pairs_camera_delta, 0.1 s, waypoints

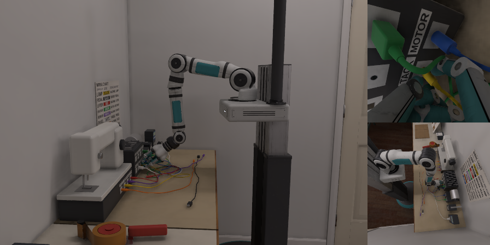R -220 235 1839, -78 61 9, 50 72 -49, 29, tips 0 24 113, 17 -6 146, -16 -18 82, -11 15 146, -15 -5 147. Base. Camera 561, 0 -99 -15

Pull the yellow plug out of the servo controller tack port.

position x=-2 y=+0 z=+0 rotation rx=+0.3 ry=-0.1 rz=-0.5 grip=+1 thumb thumb_x=+0 thumb_y=+3 thumb_z=-6 index index_x=+0 index_y=+1 index_z=+1 middle middle_x=+4 middle_y=+2 middle_z=+11 ring ring_x=+0 ring_y=+0 ring_z=+0 little little_x=+0 little_y=+0 little_z=+0 | base forward=+0 left=+0 turn_left=+0.0
